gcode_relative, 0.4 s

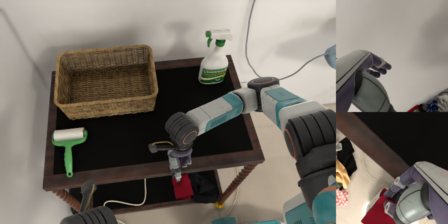R 294 -262 42, -3 74 -67, 2 -67 -74, 0, tips 15 42 120, 23 57 121, 6 56 121, -8 29 64, -17 31 56. L 593 -84 274, 0 0 -100, -100 0 0, 93, tips 15 10 122, 21 -103 119, 4 -105 123, -13 -106 119, -28 -102 98. Camera 386 0 943, -9 -49 -87, -99 14 3

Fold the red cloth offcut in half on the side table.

T1 G91 G1 X0.4 Y-37.6 Z-10.2 A-1.0 B0.1 C0.2 S0.0
T2 G91 G1 X-0.4 Y1.1 Z0.0 A0.0 B0.0 C0.1 S93.1
